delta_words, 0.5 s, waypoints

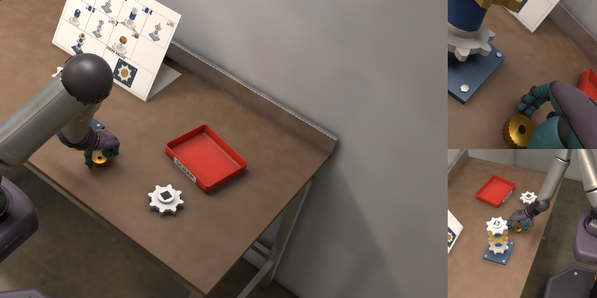R -169 1302 1131, 0 100 0, 54 0 84, 56, tips 15 11 124, 24 82 125, 7 83 125, -10 40 66, -21 39 59. Camera 1320, 11 73 68, 99 -15 0

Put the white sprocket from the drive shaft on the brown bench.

R right 1 up 41 away 1 open 2t500498500i500502500m500501500r500500500l500500499
